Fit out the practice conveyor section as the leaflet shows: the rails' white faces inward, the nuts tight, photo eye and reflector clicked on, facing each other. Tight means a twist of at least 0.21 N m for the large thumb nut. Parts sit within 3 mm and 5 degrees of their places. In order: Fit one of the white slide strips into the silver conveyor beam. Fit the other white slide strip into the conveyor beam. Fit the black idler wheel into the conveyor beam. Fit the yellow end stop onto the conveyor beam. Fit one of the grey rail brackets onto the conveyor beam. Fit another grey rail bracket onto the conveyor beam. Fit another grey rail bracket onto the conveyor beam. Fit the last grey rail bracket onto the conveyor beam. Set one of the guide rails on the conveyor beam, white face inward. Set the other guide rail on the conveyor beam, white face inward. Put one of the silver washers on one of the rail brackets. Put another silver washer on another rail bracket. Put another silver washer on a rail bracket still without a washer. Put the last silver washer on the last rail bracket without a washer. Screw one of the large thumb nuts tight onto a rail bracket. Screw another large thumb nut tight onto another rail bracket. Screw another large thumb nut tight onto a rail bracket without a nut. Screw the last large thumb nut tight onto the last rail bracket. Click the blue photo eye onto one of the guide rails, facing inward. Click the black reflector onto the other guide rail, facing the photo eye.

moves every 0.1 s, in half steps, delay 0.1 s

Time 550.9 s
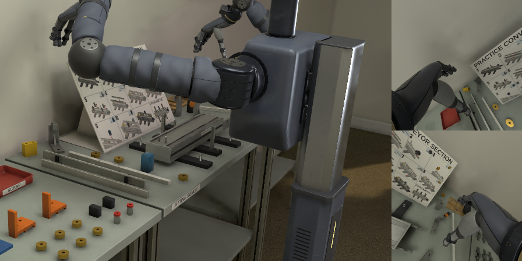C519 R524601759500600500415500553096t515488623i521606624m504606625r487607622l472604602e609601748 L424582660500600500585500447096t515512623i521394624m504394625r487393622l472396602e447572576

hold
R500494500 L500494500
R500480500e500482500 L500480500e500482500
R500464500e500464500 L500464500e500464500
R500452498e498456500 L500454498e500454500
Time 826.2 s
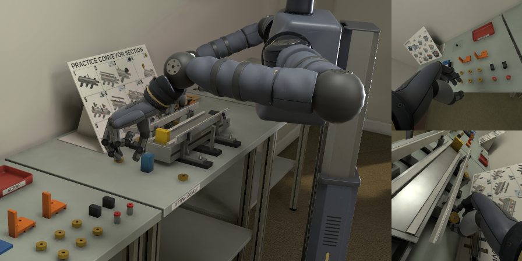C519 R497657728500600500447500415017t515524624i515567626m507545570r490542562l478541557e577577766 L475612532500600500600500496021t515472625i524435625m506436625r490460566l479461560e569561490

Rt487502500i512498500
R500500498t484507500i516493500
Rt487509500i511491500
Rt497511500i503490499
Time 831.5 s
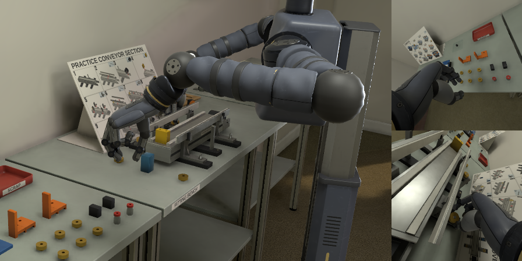C519 R497657728500600500447500415005t503532625i529559626m507545570r490542562l478541557e577577766 L475612532500600500600500496021t515472625i524435625m506436625r490460566l479461560e569561490

Rt513512498
Rt509515497i493485494
Rt502507498i497493497
Rt496500499i503500499
Rt497498500i503502500
Rt502495500i499505500
Rt508493500i491507500
Rt514492500i487507500
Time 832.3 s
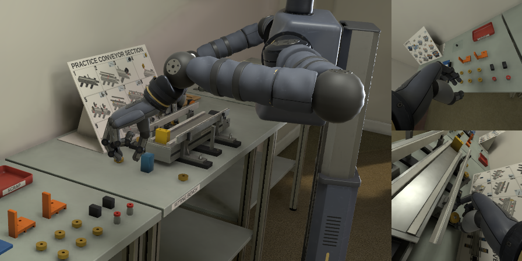C519 R497657728500600500447500415008t500530624i532561626m507545570r490542562l478541557e577577766 L475612532500600500600500496021t515472625i524435625m506436625r490460566l479461560e569561490

Rt501500500i499500500
Rt500501500i500501500m500500501
Rt505500500i494503500m499499504r500500502l500500501
Rt509498500m499499504
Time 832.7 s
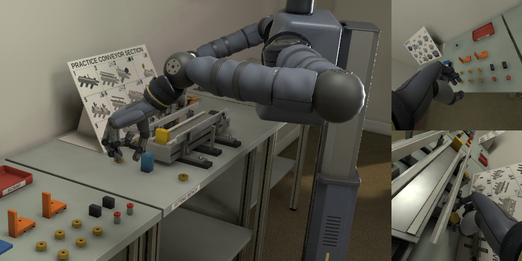C519 R497657728500600500447500415015t508525624i524566626m507545570r490542562l478541557e577577766 L475612532500600500600500496021t515472625i524435625m506436625r490460566l479461560e569561490

Rm500499503l500500501
Rt503496500i497503500r500499502
Rt501496500i499504500m500500501l500499501
hold
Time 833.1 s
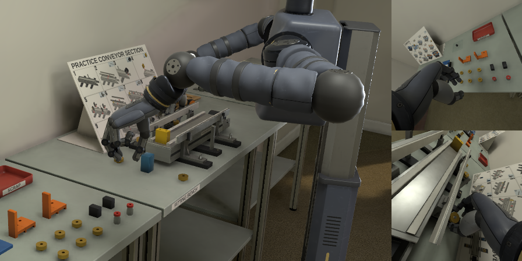C519 R497657728500600500447500415019t515523625i516570626m506543574r490541565l478541558e577577766 L475612532500600500600500496021t515472625i524435625m506436625r490460566l479461560e569561490

Rt500498500l501499502
hold
hold
R500500500500498500500
R500500500500488500500
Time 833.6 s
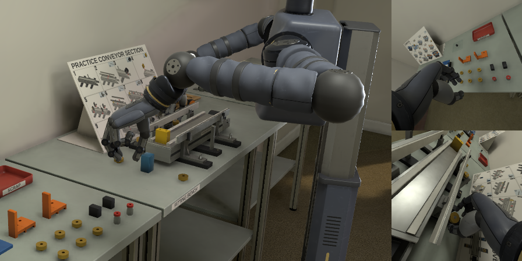C519 R497657728500600500447500415024t515520625i516574626m506544574r490540566l479539560e577577766 L475612532500600500600500496021t515472625i524435625m506436625r490460566l479461560e569561490

R500500500500480500500
R500500500498476500500
R500500502498476500500
R500500500500476500500
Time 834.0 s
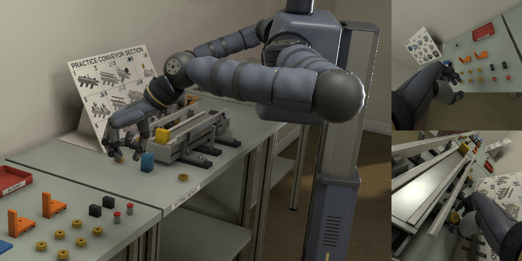C519 R497657728500600500458500409024t515520625i516574626m506544574r490540566l479539560e575579766 L475612532500600500600500496021t515472625i524435625m506436625r490460566l479461560e569561490

R500500500500478500500
R500500500500486500500
hold
hold
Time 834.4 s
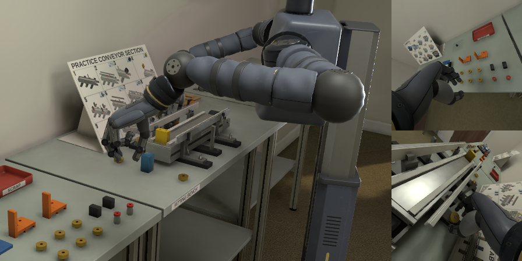C519 R497657728500600499472500404024t515520625i516574626m506544574r490540566l479539560e572582765 L475612532500600500600500496021t515472625i524435625m506436625r490460566l479461560e569561490

hold
Rt500502500i500497499
Rt500506500i500493499
hold
Rt499505500i499496500
Rt499505500i499497500
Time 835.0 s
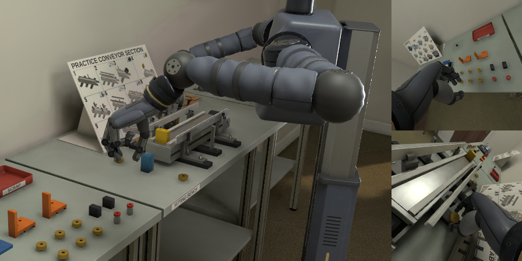C519 R497657728500600500472500404017t515524625i516568625m506544574r490540566l479539560e572582765 L475612532500600500600500496021t515472625i524435625m506436625r490460566l479461560e569561490

Rt500502500i500496500
Ri500499500
Rt501508498i501492498m500500498r500500499l500500499
Rt502515496i502486496m500500497r500500497l500500497
Rt501518495i502484495m500500497
Rm500500497r500500497l501500497
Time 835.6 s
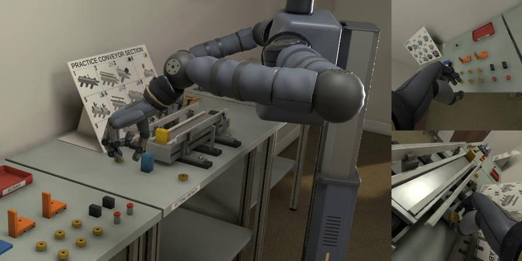C519 R497657728500600500472500404012t515527624i516566625m506544572r490540564l479540558e572582765 L475612532500600500600500496021t515472625i524435625m506436625r490460566l479461560e569561490

R500498500t502518495i502483495m500500497r500500497l501501498
Rm500500497l501501498
Rm500500497r500500497l500500498
hold
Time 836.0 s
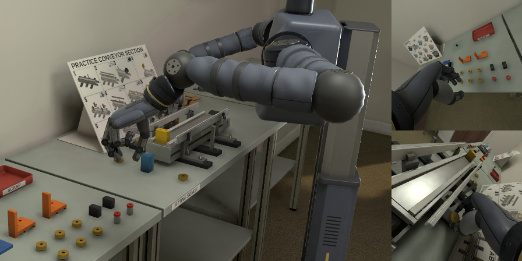C519 R497657728500600500472500404012t514528624i515566625m506544568r490540561l479540555e572582765 L475612532500600500600500496021t515472625i524435625m506436625r490460566l479461560e569561490

Rm500500497r500500497l500500498
hold
Rm500500497r499501498l500501498
hold
hold
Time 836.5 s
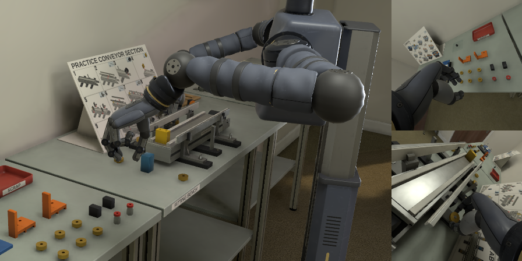C519 R497657728500600500472500404012t514528624i515566625m506544564r490541557l479541552e572582765 L475612532500600500600500496021t515472625i524435625m506436625r490460566l479461560e569561490

Rm500501499r500501499l500501499
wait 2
Rt501515496i502485496m500500501r500500501l500500501
Rt500500499i500500499m500499502r500499502l500499502
Rt500495500i501505500m500499503r500499503
Rt495496500i505504500m500500503l501499502
Rt489500500i511500500m500500503r500500502
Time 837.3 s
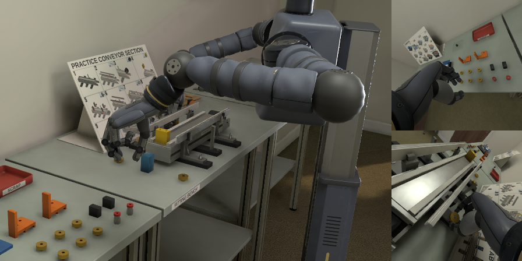C519 R497657728500600500472500404015t514526624i515568625m506544565r490541558l478541553e572582765 L475612532500600500600500496021t515472625i524435625m506436625r490460566l479461560e569561490

Rt484506500i514494500r500500502l501500502
Rt486508500i512492500m500500502
Rt495510500i505491499r500500502
Rt506514499i496487497l500500501
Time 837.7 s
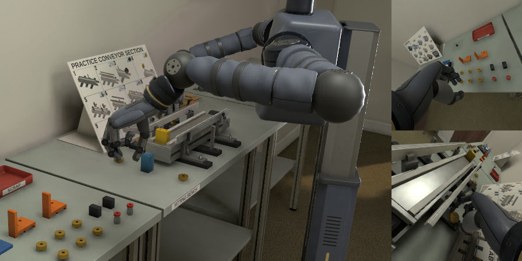C519 R497657728500600500472500404009t497529625i531563625m506544568r490541561l479541555e572582765 L475612532500600500600500496021t515472625i524435625m506436625r490460566l479461560e569561490

Rt514517498i491484495m500500501
Rt516510499
hold
Rt516510498i494487495
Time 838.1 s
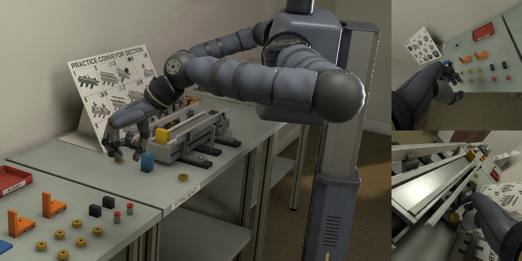C519 R497657728500600500472500404001t500535624i529559625m506544569r490541562l478541556e572582765 L475612532500600500600500496021t515472625i524435625m506436625r490460566l479461560e569561490

Ri493487494r500500501
Rt517512497i492487494m500500501
Rt518512496i492487494l500500501
Rt519513495i492486494
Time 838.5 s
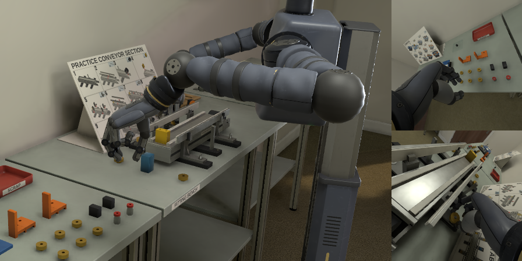C519 R497657728500600499473500404003t500534623i525561625m506544570r490541563l478541556e572582765 L475612532500600500600500496021t515472625i524435625m506436625r490460566l479461560e569561490

Rt520514495 L500500500
Rt520516496
Rt514496502i496503501
R508498504t511494501i497506500
